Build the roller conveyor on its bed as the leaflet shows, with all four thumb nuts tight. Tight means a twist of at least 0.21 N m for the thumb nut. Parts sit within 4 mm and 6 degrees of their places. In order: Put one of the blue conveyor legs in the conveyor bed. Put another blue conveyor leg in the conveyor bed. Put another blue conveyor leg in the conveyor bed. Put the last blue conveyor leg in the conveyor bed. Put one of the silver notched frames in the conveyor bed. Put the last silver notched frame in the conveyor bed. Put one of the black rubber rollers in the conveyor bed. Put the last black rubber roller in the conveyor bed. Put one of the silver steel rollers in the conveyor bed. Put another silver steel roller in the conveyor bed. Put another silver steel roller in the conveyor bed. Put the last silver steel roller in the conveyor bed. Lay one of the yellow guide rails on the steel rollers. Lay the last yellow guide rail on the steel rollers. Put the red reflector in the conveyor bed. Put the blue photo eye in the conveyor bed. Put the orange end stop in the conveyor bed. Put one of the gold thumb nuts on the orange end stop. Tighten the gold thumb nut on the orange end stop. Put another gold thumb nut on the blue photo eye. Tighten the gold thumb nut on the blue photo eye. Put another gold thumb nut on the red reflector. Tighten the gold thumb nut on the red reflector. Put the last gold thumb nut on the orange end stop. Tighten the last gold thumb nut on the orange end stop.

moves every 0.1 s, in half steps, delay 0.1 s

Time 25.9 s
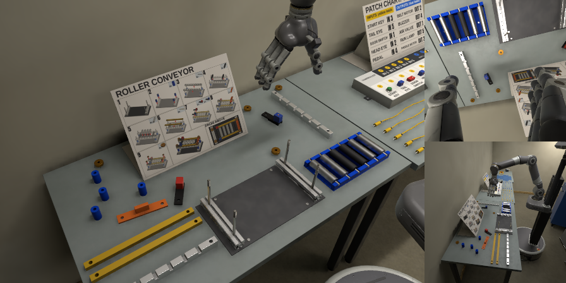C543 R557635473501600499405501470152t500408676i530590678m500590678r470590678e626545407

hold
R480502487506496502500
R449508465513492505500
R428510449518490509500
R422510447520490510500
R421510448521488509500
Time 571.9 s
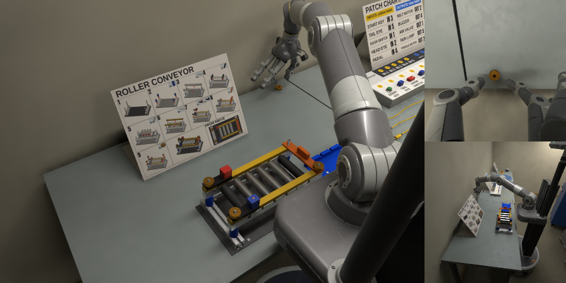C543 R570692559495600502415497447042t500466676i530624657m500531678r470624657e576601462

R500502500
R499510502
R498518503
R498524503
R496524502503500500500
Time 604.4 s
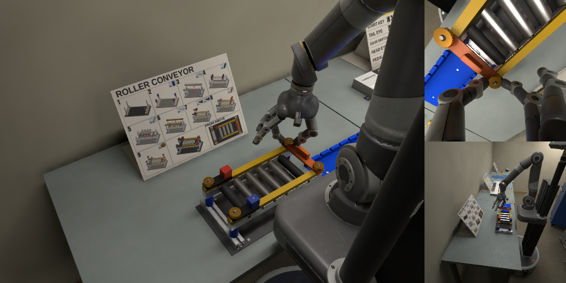C543 R556673442497600499403497525023t500475675i530596676m500521677r470594677e578533376

R500498497497502500500t500517493m500471487
Rt500504499m500493498
Rt500499500m500501500
Rt500498500m500502500
R501500498500502500500t500497500m500503500
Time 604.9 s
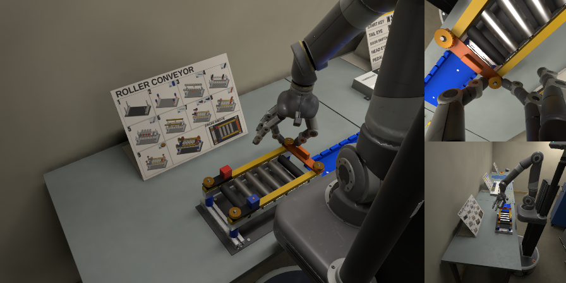C543 R556673441497600499403497526027t500473675i530596676m500524678r470594677e578533376

Rt500496500m500503500
Rt500497500
Rt500499500i500505497m500503500r500506497
Rt500499500i500516491m500503500r500517491
Ri500518489r500523486
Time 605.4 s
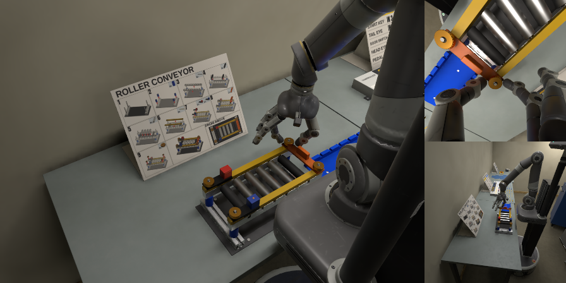C543 R556673441497600499404497526034t500470675i530601673m500528678r470601673e578533376

Rt500498501i500518488
Ri500514489m500501500r500513490
Ri500510492r500509493
Ri500506495r500506495
Ri500504497
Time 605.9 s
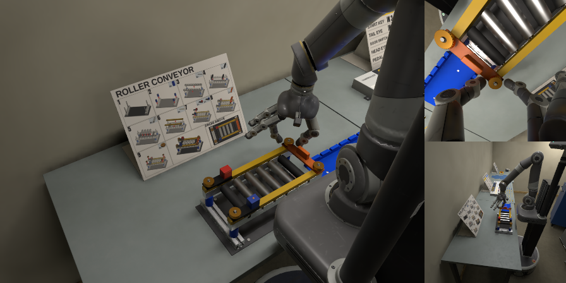C543 R556673441497600499404497526038t500468676i530623658m500529678r470624658e578533376

R500500500500490500500
R500500500500458500500r500503497
R500500500500430500500
R500498500500420500500
R500498500500420500500
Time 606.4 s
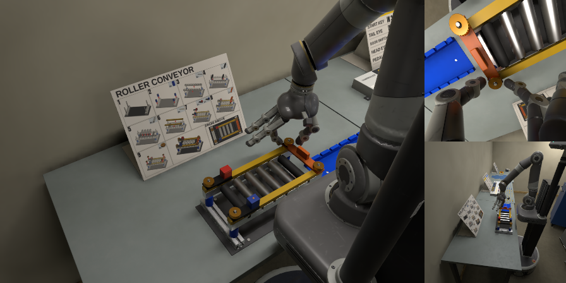C543 R556673441498600498402497481038t500468676i530625657m500529678r470622660e578533377

R500500500500420500500
R502502501500420500500r500504496
R502500501500420500500
R500500500500420500500
R498500499500418500500r500503497
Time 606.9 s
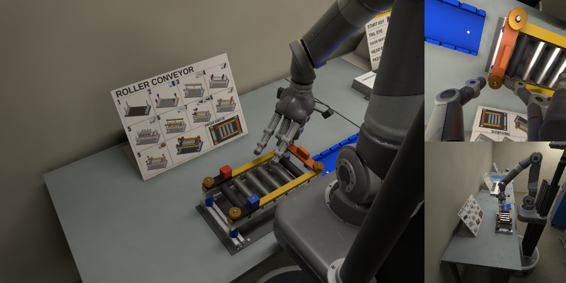C543 R557673442500600497444497417038t500468676i530625657m500529678r470622660e578533378

R500500500500430500500t500506500m500494500
R500500500500462500500m500495500r500503497
Rt500510497i500496503m500486496r500501499
R499500502500500500500t500504500i500499500m500496500r500504497
Rt500502500m500499500
